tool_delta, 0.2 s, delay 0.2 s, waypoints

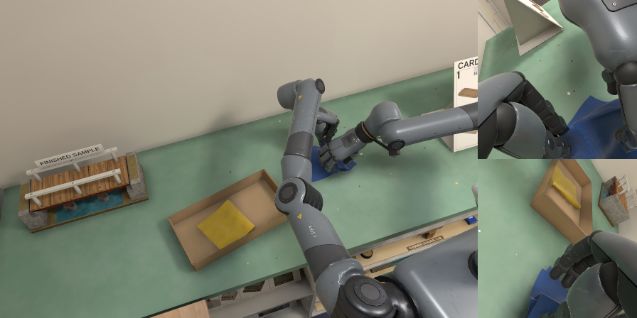R 243 951 744, -7 97 23, -96 0 -29, 43, tips 17 16 124, 26 76 125, 6 76 124, -15 77 121. L 218 941 833, 5 99 -16, -96 0 -29, 0, tips 16 -35 125, 24 -50 125, 6 -52 126, -13 -48 121. Camera 1027, -5 77 63, 100 7 0

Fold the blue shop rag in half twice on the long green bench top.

R503499507499489500499t500500500i500500500m500500499r500501500 L497500501500489500500t503479493i499511496m500508496r500500500
